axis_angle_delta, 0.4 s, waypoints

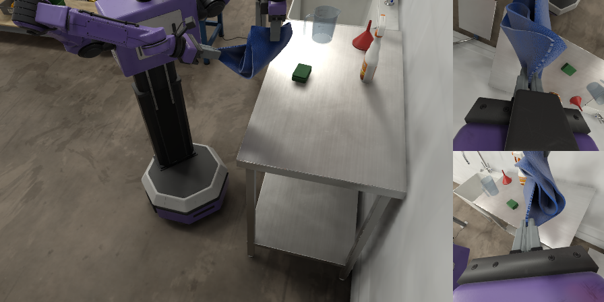R 427 87 1280, 7 87 -49, 100 -9 -3, 3. L 503 259 1325, 0 0 -100, -85 52 0, 8. Camera 1306 -314 1951, -58 27 -77, 48 88 -5

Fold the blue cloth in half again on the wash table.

right position: 1.2 -1.1 2.6; rotation: -1.00 -0.08 0.03 11.8; gripper: 0.0
left position: 0.1 1.1 0.0; rotation: 0.02 -0.04 1.00 7.0; gripper: 7.3
